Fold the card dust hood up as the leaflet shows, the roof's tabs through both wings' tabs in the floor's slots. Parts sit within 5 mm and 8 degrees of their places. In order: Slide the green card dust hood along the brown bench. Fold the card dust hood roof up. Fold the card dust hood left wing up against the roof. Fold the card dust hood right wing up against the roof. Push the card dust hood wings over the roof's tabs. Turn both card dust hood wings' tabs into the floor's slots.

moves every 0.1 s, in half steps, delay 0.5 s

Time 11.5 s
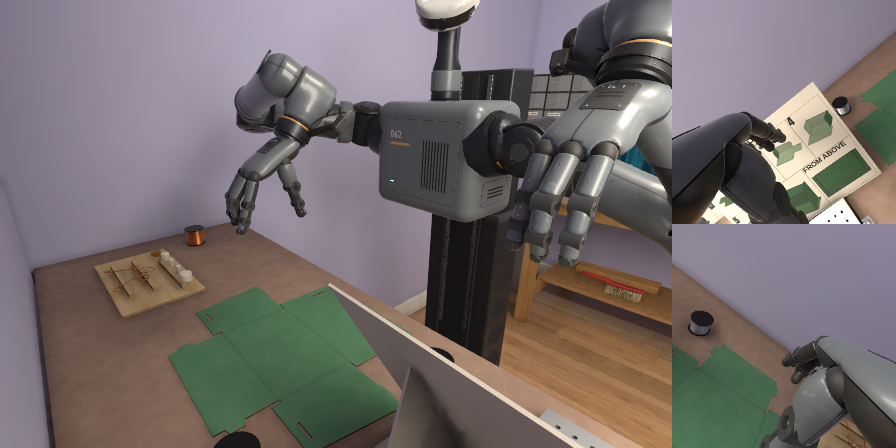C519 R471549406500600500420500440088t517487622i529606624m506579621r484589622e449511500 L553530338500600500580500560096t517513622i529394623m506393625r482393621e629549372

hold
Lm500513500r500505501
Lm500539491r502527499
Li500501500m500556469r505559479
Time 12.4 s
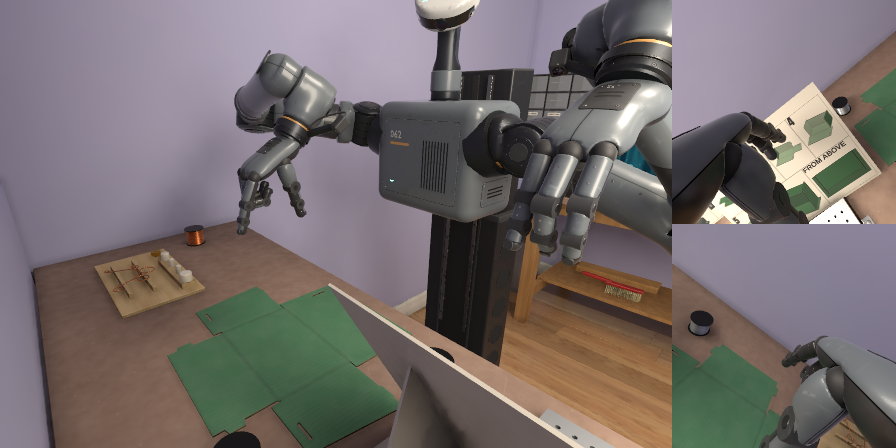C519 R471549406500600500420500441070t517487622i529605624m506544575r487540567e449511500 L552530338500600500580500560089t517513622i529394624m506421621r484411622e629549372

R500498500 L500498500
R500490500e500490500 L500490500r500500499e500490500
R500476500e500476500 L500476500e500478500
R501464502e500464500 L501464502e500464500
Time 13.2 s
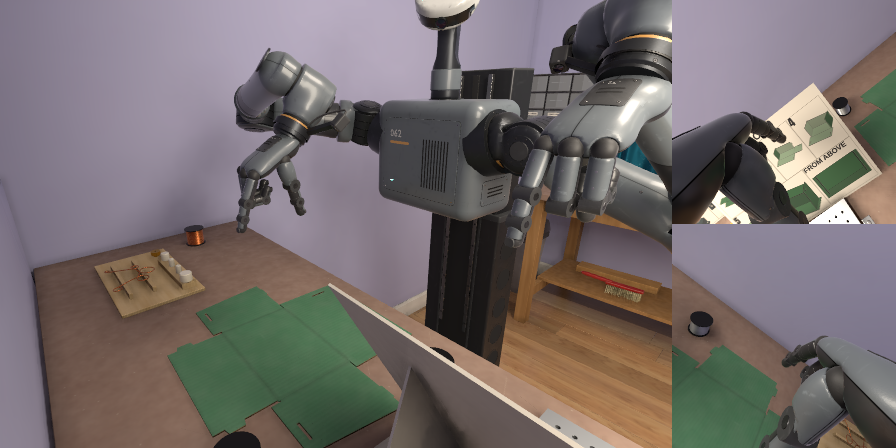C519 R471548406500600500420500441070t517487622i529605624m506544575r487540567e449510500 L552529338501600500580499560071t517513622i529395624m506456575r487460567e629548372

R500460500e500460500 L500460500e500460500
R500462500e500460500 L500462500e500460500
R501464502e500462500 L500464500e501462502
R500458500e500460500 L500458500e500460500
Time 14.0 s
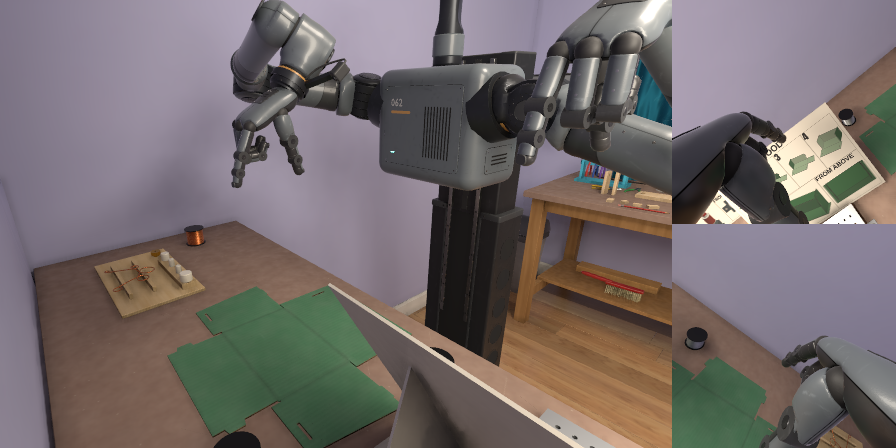C519 R471529406500600500420500440070t517487622i529605624m506544575r487540567e449492500 L552511338500600500580500560071t517513622i529395624m506456575r487460567e629530371

R501460502e501458502 L501458502e500458500
R499466503e499464503 L501466502e501464502
R500478500e498470501 L500478500e503474505
R500490500
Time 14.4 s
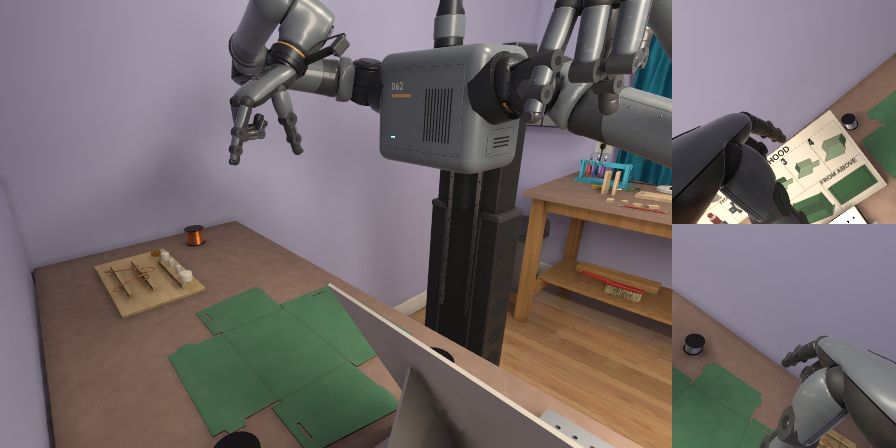C519 R471520406500600500420500440070t517487622i529605624m506544575r487540567e449484500 L552501338500600500580500560071t517513622i529395624m506456575r487460567e629521371

hold
hold
hold
hold
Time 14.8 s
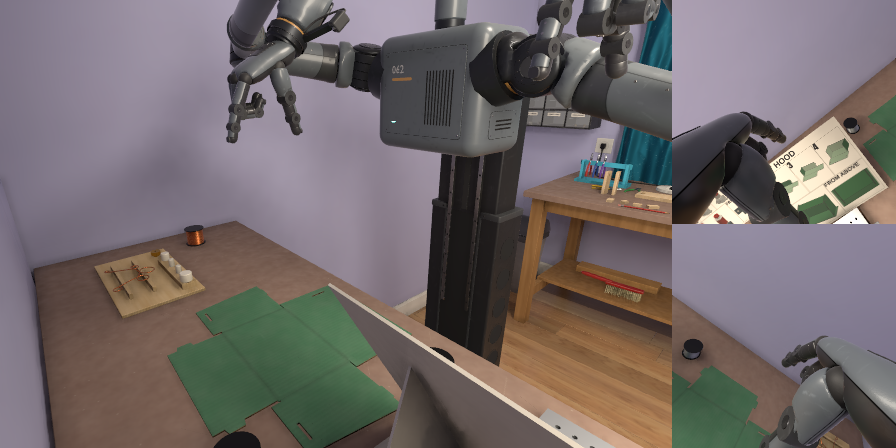C519 R471512406500600500420500441070t517487622i529605624m506544575r487540567e449475500 L553493338501600500580500560071t517513622i529395624m506456575r487460567e629513371

hold
R504502498499500498500
R511508495496500493500
R521514489492500484500e498512501
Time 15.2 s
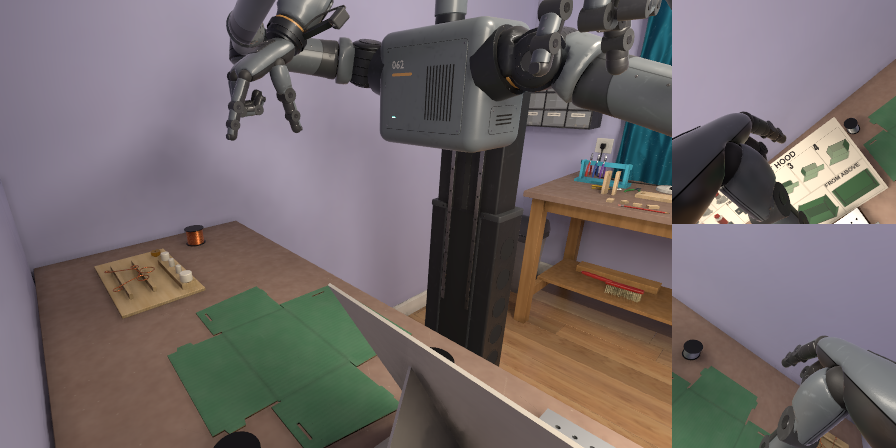C519 R471511406500600500420500440070t517487622i529605624m506544575r487540567e449473500 L552493338501600500580499560071t517513622i529395624m506456575r487460567e629511372

R533520485489500474500e497516504
R546524481485502467500e497520504
R559528479484506459500e497524504
R569526476481508449500e498530501
R578520472480512438500e497538508 Le504498503
R582512472479516428500e498542510
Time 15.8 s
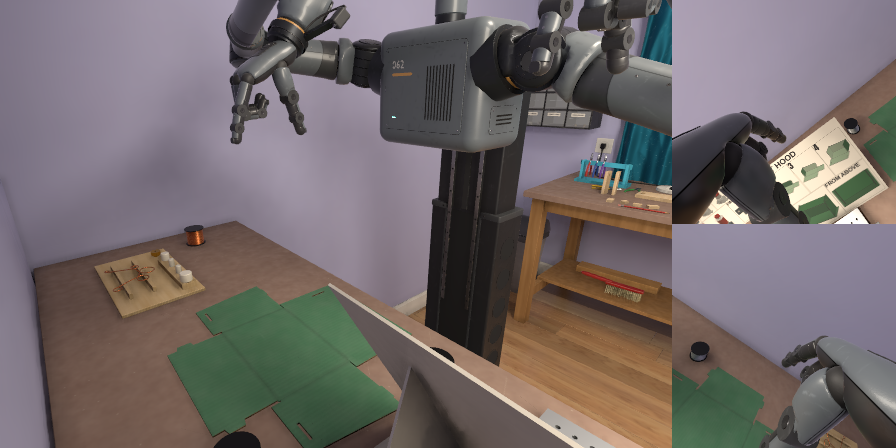C519 R473513405506600497420503441070t517487622i529605624m506544575r487540567e449475500 L553493338500600500580500560071t517513622i529395624m506456575r487460567e629511372

R584500471479522419500e499548512
R581486470480528409500e502554513
R571472468485534400500e503556514
R554458466487540392500e505556518
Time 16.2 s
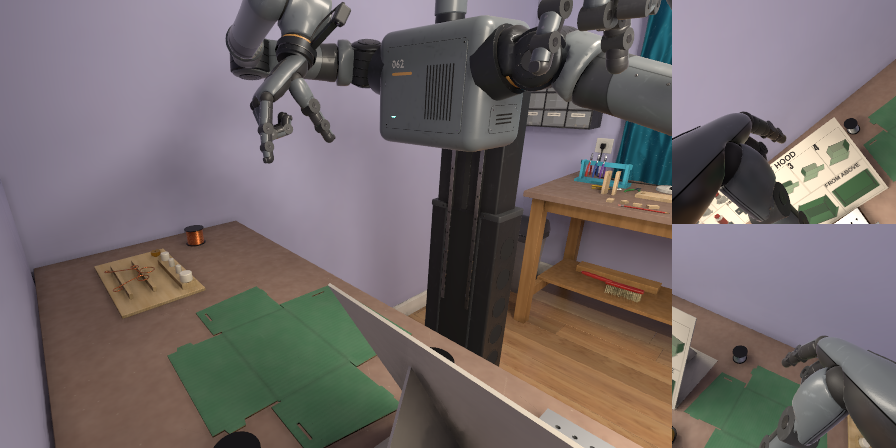C519 R486518400535593485421520442070t517487622i529605624m506544575r487540567e448480501 L553493338500600500580500560071t517513622i529395624m506456575r487460567e629511372

R531448464493546385500e507560519
R501444463496550378500e511562521
R468448464500554372500e513564525
R435460466504558368500e517566525
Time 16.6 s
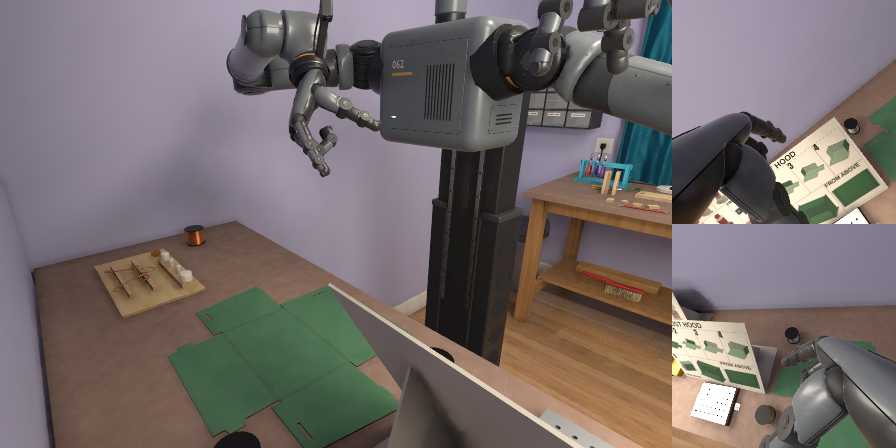C519 R505517393575556465435556449070t517487622i529605624m506544575r487540567e448490502 L552493338500600500580500560071t517513622i529395624m506456575r487460567e629511372

R403476469509560363500e519564524
R377496475509562359500
R357524483509564356500
R347552495509564354500
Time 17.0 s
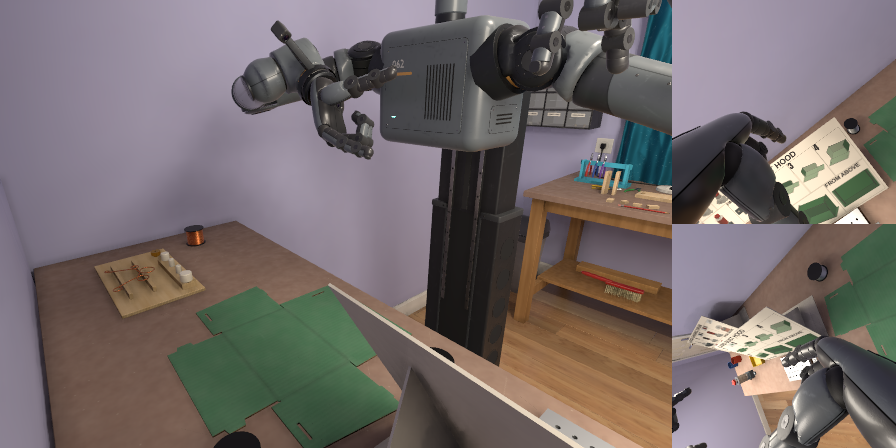C519 R513504384576486437482590459070t517487622i529605624m506544575r487540567e450501506 L553493338500600500580500560071t517513622i529395624m506456575r487460567e629511372

R344578508508566352500
R352600522505570351500e524542508
R371618534503572357500e520532503
R395628545501574365500e518528500
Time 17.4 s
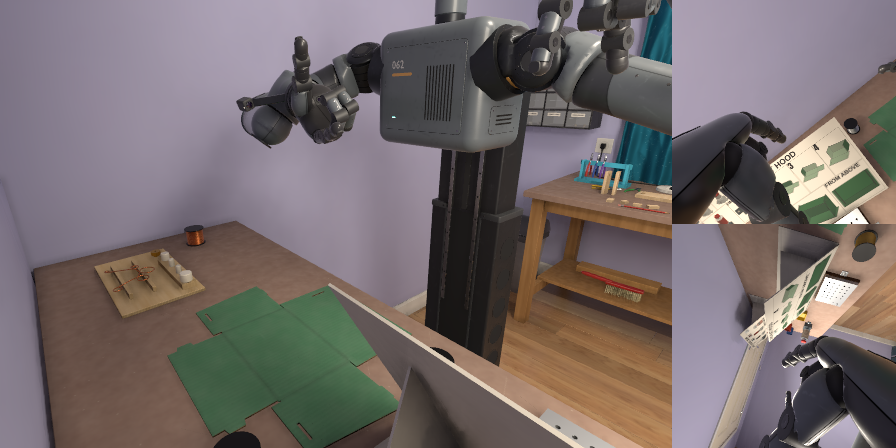C519 R491498376503447415553573457070t517487622i529605624m506544575r487540567e453514510 L552493338500600500580500560071t517513622i529395624m506456575r487460567e629511372

R420630550499574375500e517526498
R447624554498574386500e515522495
R467616555500572399500e514518493
R486602552502568411500e512514492
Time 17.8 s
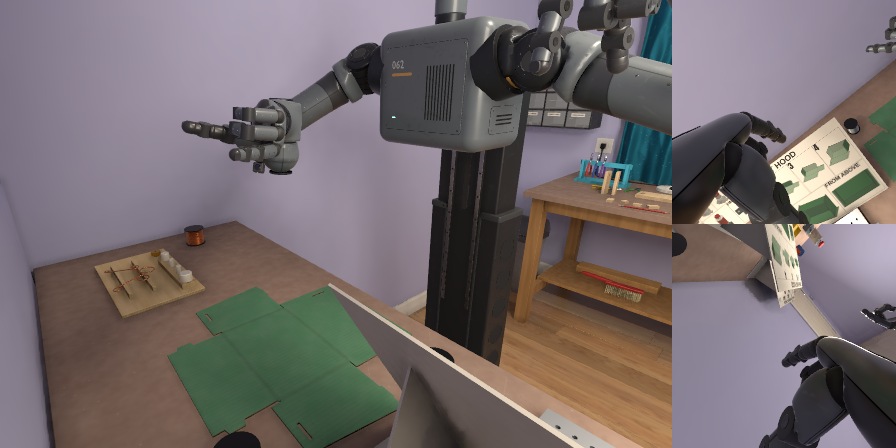C519 R456514377427496431568503427070t517487622i529605624m506544575r487540567e458523513 L552493338500600500580500560071t517513622i529395624m506456575r487460567e629511372

R500588547504564424500e509512491
R509574545505558435500e509510491
R513560538506550445500e507508492
R515548533507542456500e505504493
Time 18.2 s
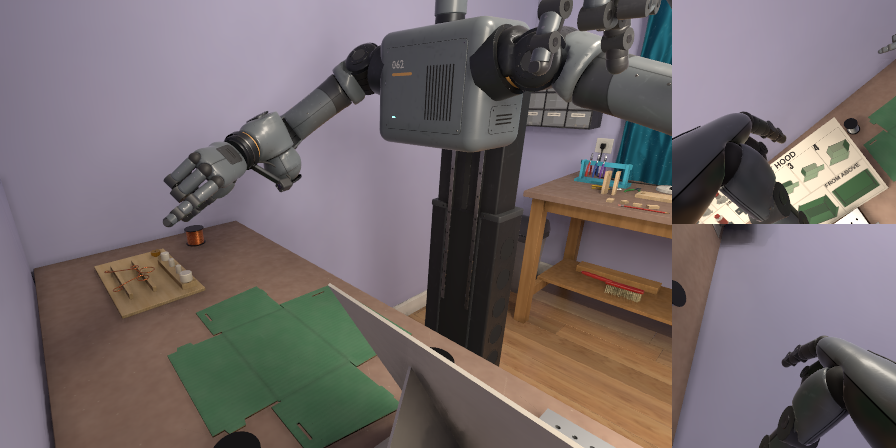C519 R439544389432568472504466406070t517487622i529605624m506544575r487540567e461529513 L552493338500600500580500560071t517513622i529395624m506456575r487460567e629511372

R516538528507536465500e503504492
R514524520507526474500e502502495
R511516512504518482500e502502495
R506508508503510489500
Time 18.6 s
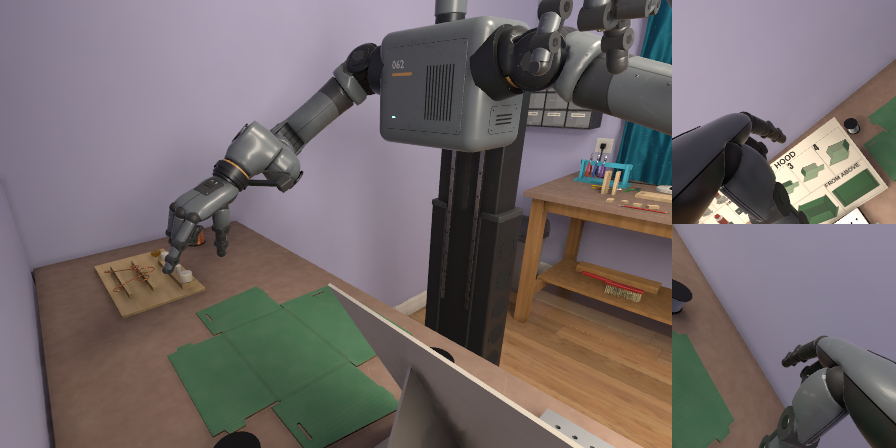C519 R439565400475597496445483418070t517487622i529605624m506544575r487540567e464532512 L552493338500600500580500560071t517513622i529395624m506456575r487460567e629511372

hold
hold
hold
L498500501
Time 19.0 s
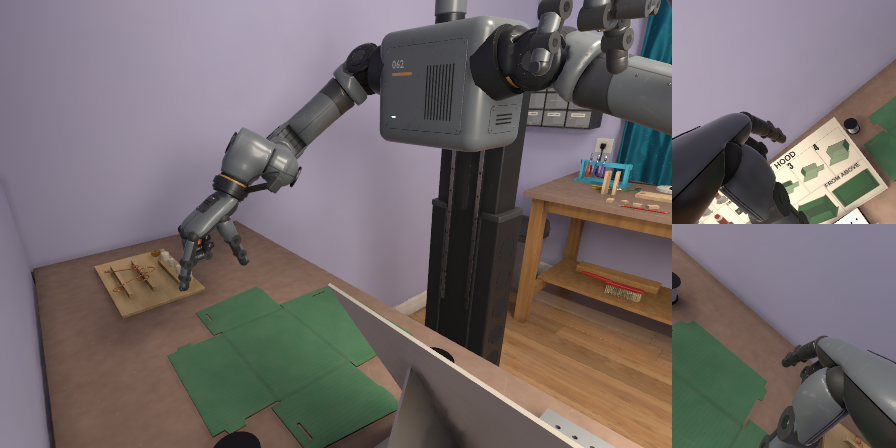C519 R443573406502600504423504436070t517487622i529605624m506544575r487540567e465533511 L552493338500600500580500560071t517513622i529395624m506456575r487460567e629511372

L495506498
L485516497e496510500
L475528495502500499500e489508497
L465538493e487514497
L455548491502500499500e487514497
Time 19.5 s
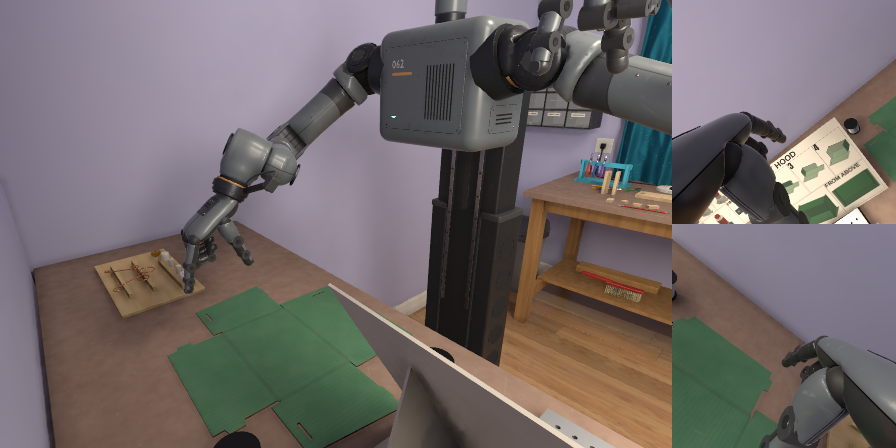C519 R444574407508600505421509440070t517487622i529605624m506544575r487540567e465533510 L552493338500600500580500560071t517513622i529395624m506456575r487460567e629511372

L446560496502502499500e486516498
L439570500502502499500e484518499
L433580505502504499500e482522500
L429590514502506499500e480524501
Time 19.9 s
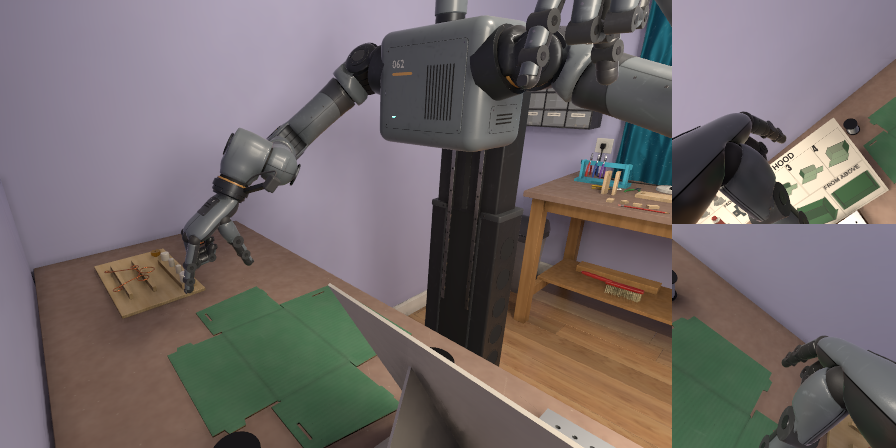C519 R444574407507600505421509439070t517487622i529605624m506544575r487540567e465533510 L550496338501600501580499560071t517513622i529395624m506456575r487460567e628512372

L426596522499508498500e479528502
L425600534497510499500e479528502
L425604547498514501500
L427604560498516501500
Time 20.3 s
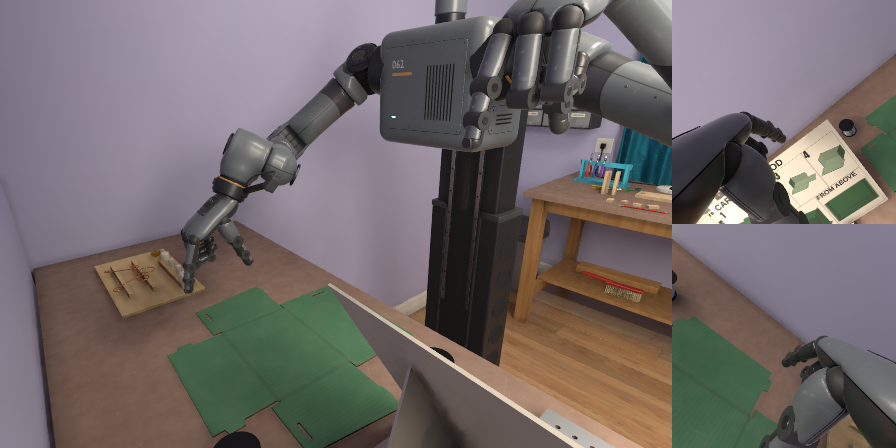C519 R444574407507600505421509439070t517487622i529605624m506544575r487540567e465533510 L538508337502600503581497559071t517513622i529395624m506456575r487460567e625515371

L433602570498518501500
L440598580496520502500e481524507
L446594588497522504500e483520506
L453586593500524504500e483520506
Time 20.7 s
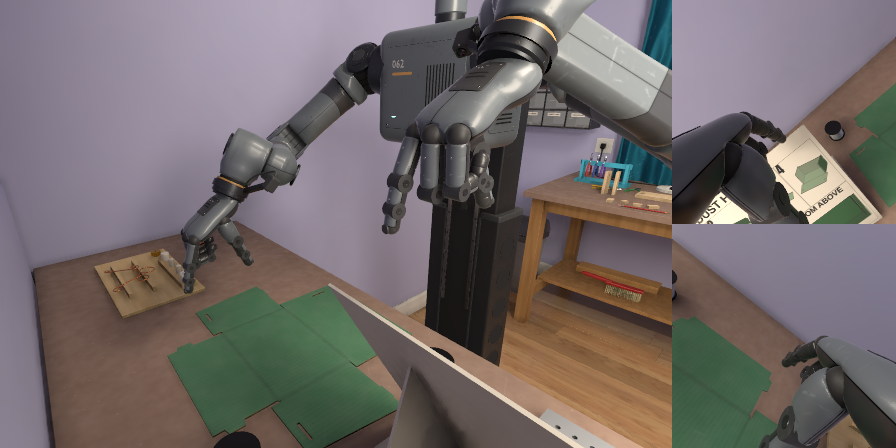C519 R444574407507600505421509439070t517487622i529605624m506544575r487540567e465533510 L523529341504600503584495554071t517513622i529395624m506456575r487460567e620520371

R500500500 L463578595500524504500e484520508
L471568593500522504500e486516507
L479556587500520504500e488514506
L486546579502520504500e489512505
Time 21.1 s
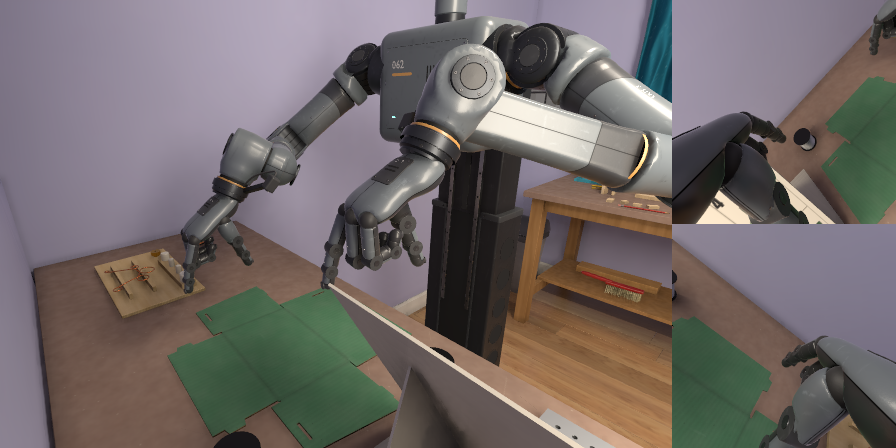C519 R444574407507600505421509439070t517487622i529605624m506544575r487540567e465533510 L508550355505600501590495543071t517513622i529395624m506456575r487460567e615526372

L490538568502516504500e491510505
L494528550502512504500e495506503
L498518535501510502500e496504502
L498510519e498502501
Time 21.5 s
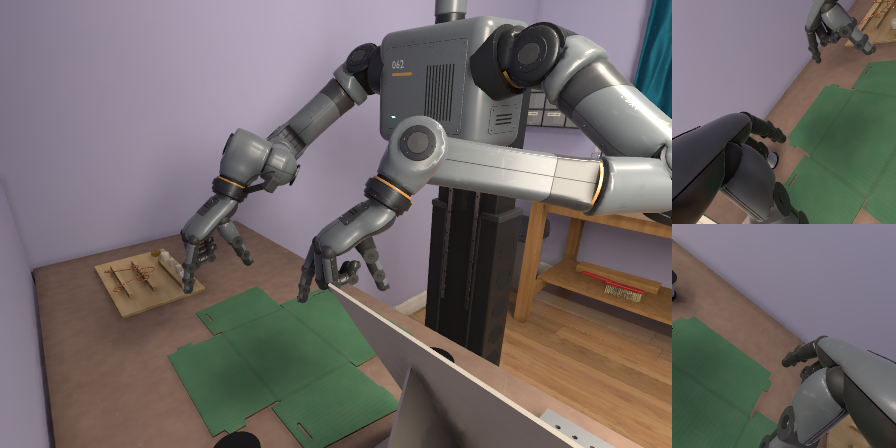C519 R444574407507600505421509439070t517487622i529605624m506544575r487540567e465533510 L500567374503600499596497527071t517513622i529395624m506456575r487460567e612530373

L499504507
hold
hold
R497504499t500501501i500499501 L497504499t500499500
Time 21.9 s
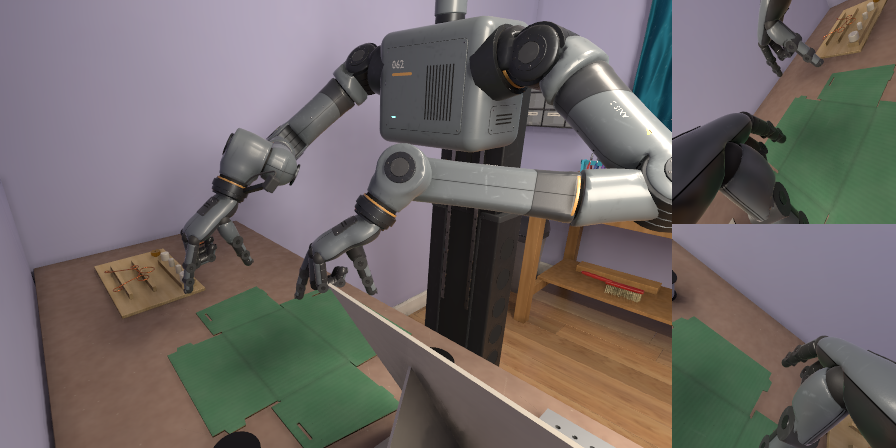C519 R444574407507600505421509439070t517487622i529605624m506544575r487540567e465533510 L497576389501600499599499515071t517513622i529395624m506456575r487460567e610532374

R495508498t500503501i500497502 L496510500t500498501i500502501
R494512496i499494502r500500499 L493516499
R494514496t500507502i499487503m500500498r500500498 L490518498t500497501i500503501
R492516497t500503501i500499500m500500499r500500499 L488520499
R491518496t500506502i500498500 L488522499t500496501i500503501
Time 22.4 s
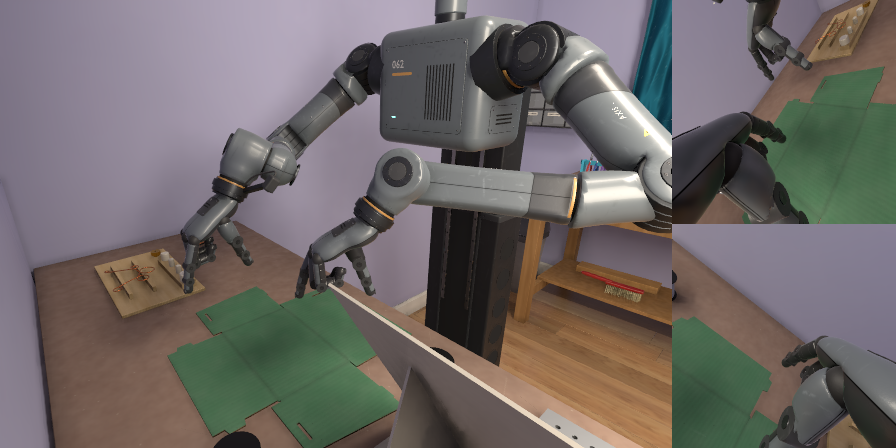C519 R444574407507600505421509439070t517487622i529605624m506544575r487540567e465533510 L497577391501600499599499513071t517513622i529395624m506456575r487460567e609532374

R491518496t500517503i499489500m500500498r500500498 L488522499501500502500t500495501i500505501m500500499r500500499
R490518494t500504500i501504498m500500501r500500501 L487522497t500498500i500503500r500500499
R487520493t500500499i501509497 L488522499t500497501i500503501
R486522494499500503500t500495498i501511497 L487524500t500488503i499511502m500500498r500500498
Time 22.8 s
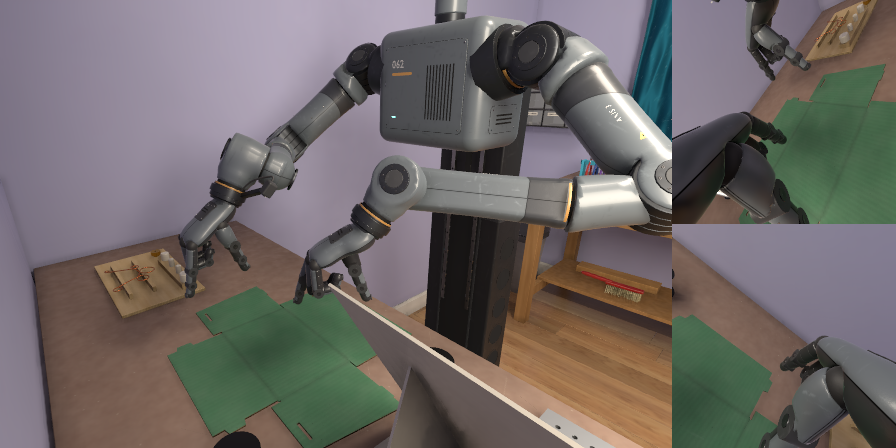C519 R443577406507600506421509439062t517491623i528596626m506544575r487540566e465533510 L496580391501600499599499513068t517511622i529397624m506456575r487460567e608534374

R486522494t500500499i500501497 L486526498t500498500i500503500m500500501r500500501
R488522495t500502500 L486524498i500500499m500500501r500500501
R490520494t500504500 L487524500t500503498i501496498
R488520495t500505497i500496492 L487524500500500500500t500499499i500500499
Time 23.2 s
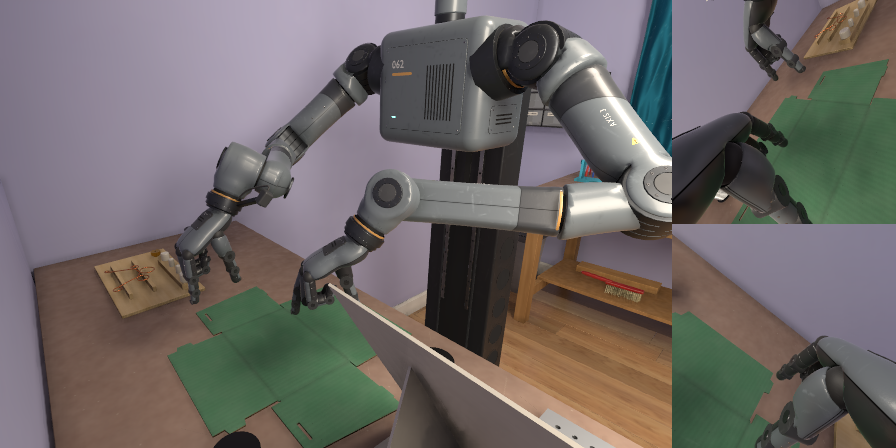C519 R441580406507600505421509439046t517502626i527584628m506544573r487540565e466534509 L493584391500600500599500513062t517507623i528402626m506456575r487460567e606536376

R488522495t500508491i500496494 L487524502t500497500i500503500
R488522495t500505493i500496493 L488524499t500495501i500505501
R488520495t500504493i500496493 L490524498t500483501i499517501m500500497r500500498
R488518495t500504493i500495493 L490522498t500497499i500502499m500500501r500500501
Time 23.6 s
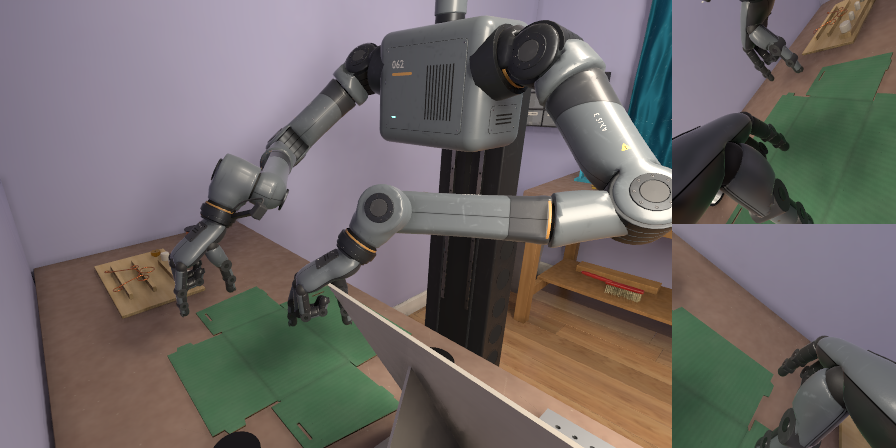C519 R438585404506600505421508439050t517500624i527589626m506544575r487540567e467534507 L490590390500600500599500513054t517502625i528407626m506456575r487460566e603538377

R490516494t500504493i500495493 L488522499t500501498i500498498m500500501r500500501
R491516496t500504494i500495495 L488522499t500502498i501497498m500500501r500500501
R491516496t500505496i500496497 L488520499t500490500i499511499m500500497r500500498
R494514496t500506499i500495499m500500499r500500499 L488518499t500500497i500503494m500500499r500500499
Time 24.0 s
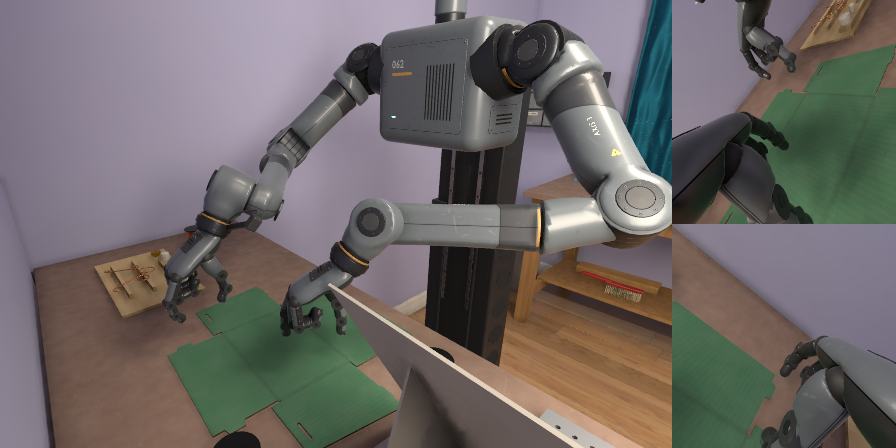C519 R436589403506600505421508439040t517508619i527585619m506544575r487540567e467535505 L488595390501600500599499513052t517501624i528407625m506456575r487460567e600540379

R494512496t500512498i499489497m500500497r500500497 L489516501t500499497i500499499m500500501
R495508498t500501500i500499500m500500501r500501500 L492512502t500495500i500503500m500500499r500500499
R497504499t500505499i500496499m500500499r500500499 Lt500502497i500497498m500500501r500500501
Rt500497500i501504501m500500502r500500502 L500502500t500498500i500504498m500500499r500499500
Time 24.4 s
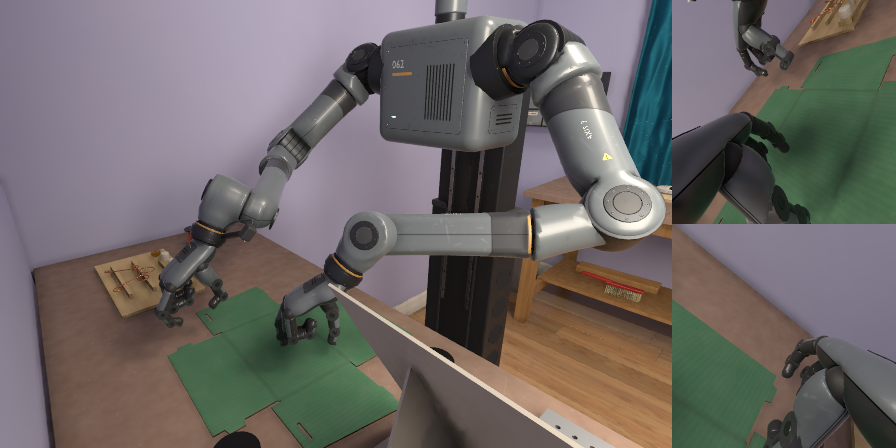C519 R433593402506600505421508439032t518513610i527579611m506544575r487540567e468535503 L485600390500600500599500513044t517495623i527412625m506456575r487460567e597542380

R500500500t500498500i500503501 L500500500502500499500t500490499i499510498m500500498r500499498
Lt500503498i500497500m500500501r500500501
L500500500500500500500t500499499i500501499m500500501r500501500
Lt501495498i500504498m500500498r500500498
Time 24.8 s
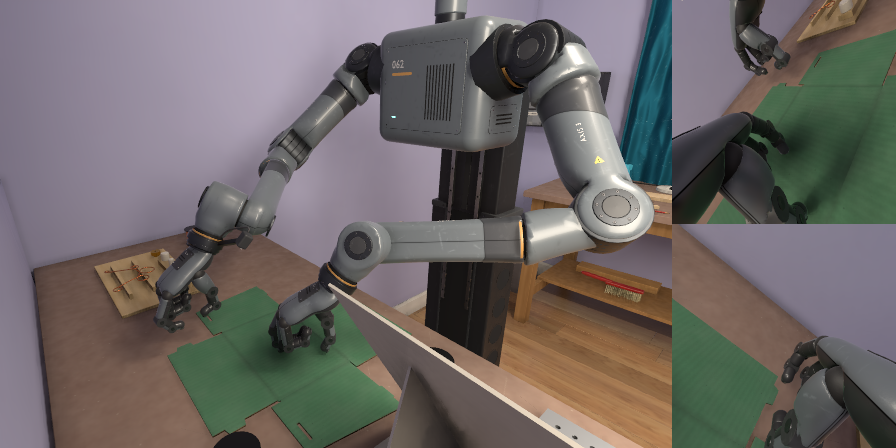C519 R432596401506600505421508439018t518522607i526569607m506544573r487540565e469535501 L482604390500600500599500513037t517490621i527417623m506456574r487460566e595543381

Lt500504500i501496500m500500501r500500501
Lt500501500i500499500m500500499r500499500
L502502499t500498500i500502500m500500497r500500498
L502504499t500494499m500500497r500500497
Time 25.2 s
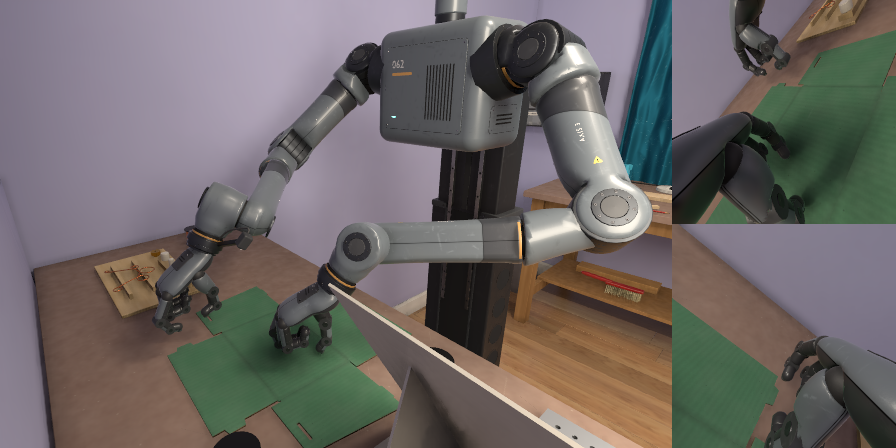C519 R432597401506600505421508439022t517520607i526573609m506544575r487540567e469535501 L482604390501600501599499513028t517484621i526424620m506456573r487459565e595543381

L500506500m500500497r500500497
L499506503m500500497r500500497
L501506502t500499500i500501500m500500497
L502506499m500500497r500500497
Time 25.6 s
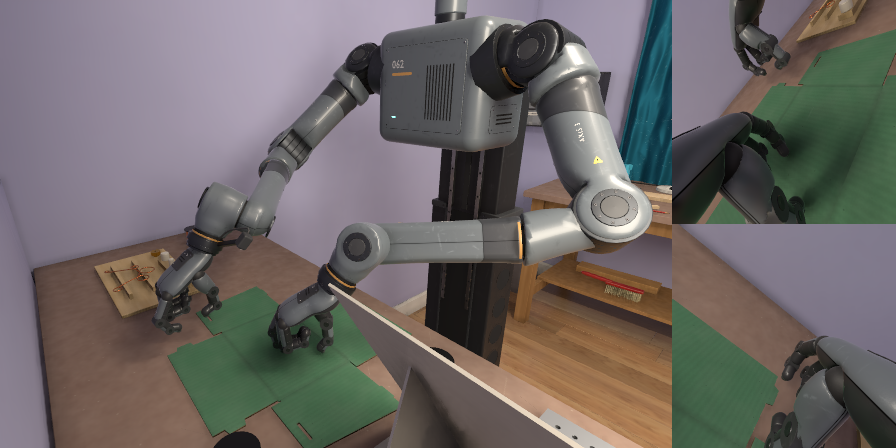C519 R432597401506600505421508439023t517519608i526574609m506544575r487540567e469535501 L482604390500600500599499513033t517487619i527420620m506456573r487460566e595543381

L502508499m500500497r500499497
L501510497m500500497
L501512497t500499500i500501499r500499498
L499514498m500499498r500499498
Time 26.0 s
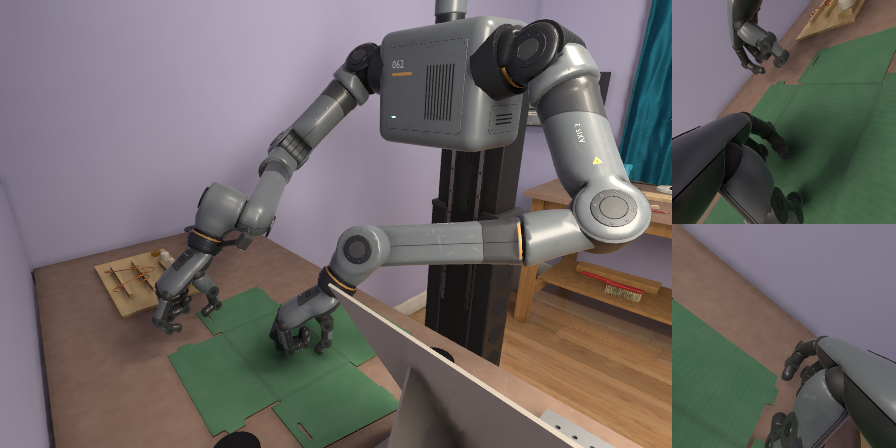C519 R432597401506600505421508439023t517519608i526574609m506544575r487540567e469535501 L482605390501600500599499513024t517481618i526425619m506456569r487459562e595544382

hold
hold
Lt500500501
Lt500501501i500499501
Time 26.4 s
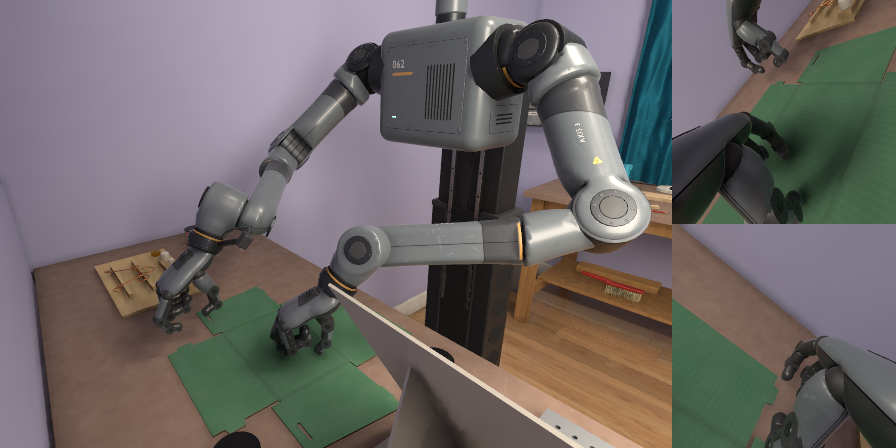C519 R432596401506600505421508439023t517519608i526574609m506544575r487540567e469535501 L483605390501600500599499513023t518480618i526426619m506456565r487458558e595544382

L500514500
L501514502
L499516507t500499500i500501500
L498514510t500498499i500502499
L498514514i500503499
L496514518t502498500
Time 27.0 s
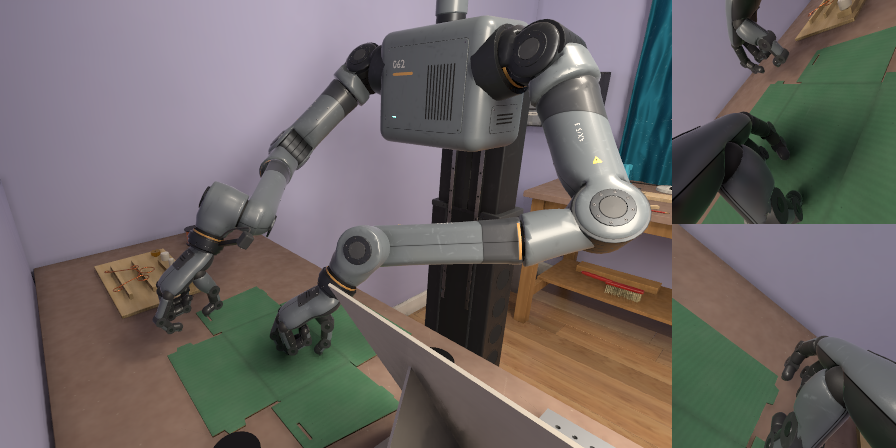C519 R432596401506600505421508439023t517519608i526574609m506544575r487540567e469535501 L483605390501600501599499513023t518480619i526426619m506455563r486458556e594544382

L497512520t502500501i500501500
L499510521t503501501i500499500
L499512521t503502501
L498510523i500498500
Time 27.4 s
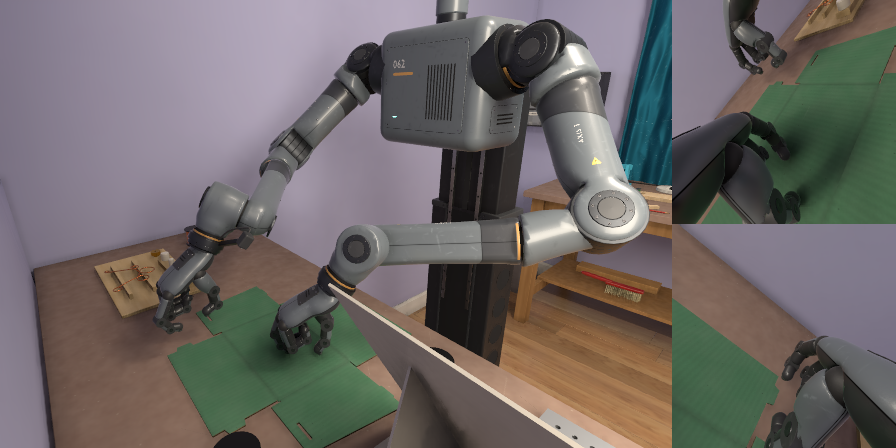C519 R432596401506600505421508439023t517519608i526574609m506544575r487540567e469535501 L482605391501600500599499513022t515480618i526427619m506455563r486458556e594544382

L498510523
L498510523
L499510525t503503501
L499510525
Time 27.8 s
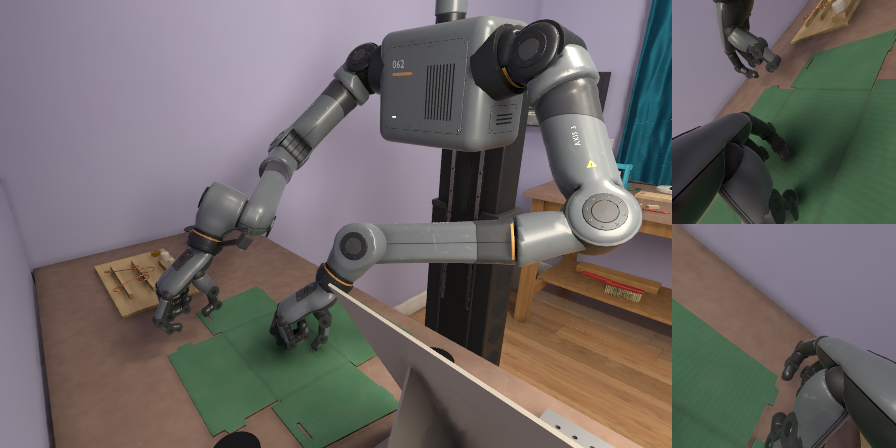C519 R432597401506600505421508439023t517519608i526574609m506544575r487540567e469535501 L482606394501600500599499513019t514477617i526428618m506455563r486458556e593545383

L498510523t503503502i500499501
L498508521t503504499i501498499
L497510520
L497510520t502502499i500499499
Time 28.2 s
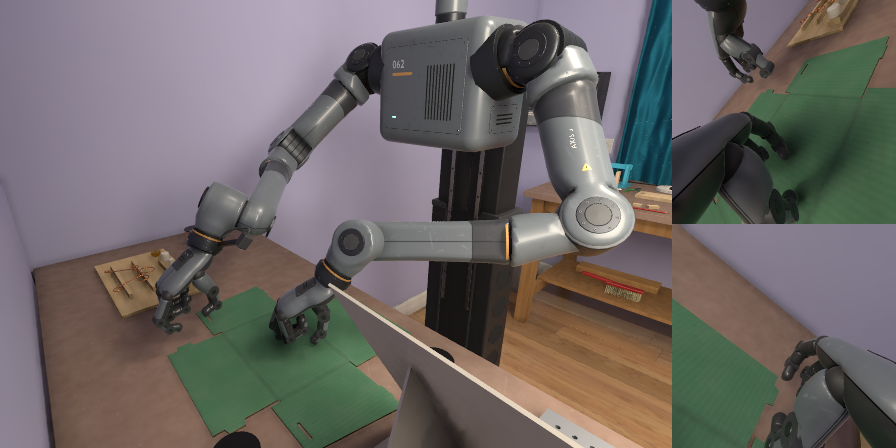C519 R432597401506600505421508439023t517519608i526574609m506544575r487540567e469535501 L481606398501600500599499513020t514478617i526427619m506455563r486458556e593547385

L499506516t501502501i500498500
L498506514t501504501i500496501
L499506512t501505501i500495501
L500506509t502506501i501495501m500500501r500500501
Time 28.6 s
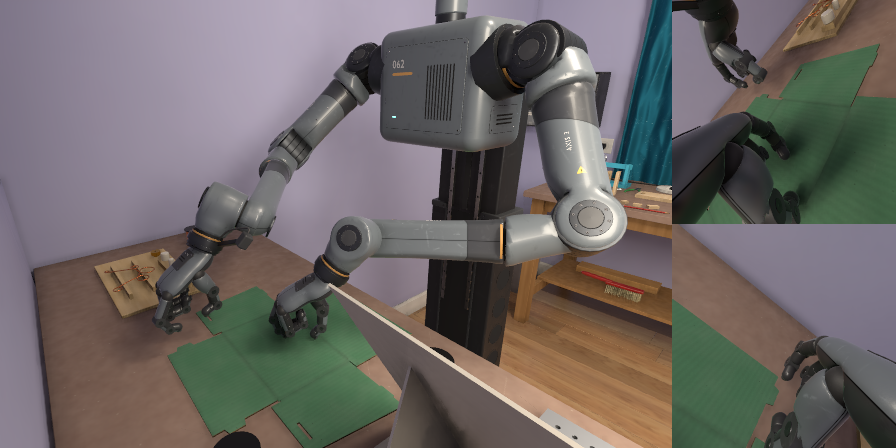C519 R432597401506600505421508439023t517519608i526574609m506544575r487540567e469535501 L480606402501600500599499513022t515480617i526426619m506455563r486458556e592548387

Lt501505501m500500502r500500502
Lt501505501i501495501m500501503r500501503
Lt501505501m500501504r500501504
Lt501506501i501495501m500501504r500501504
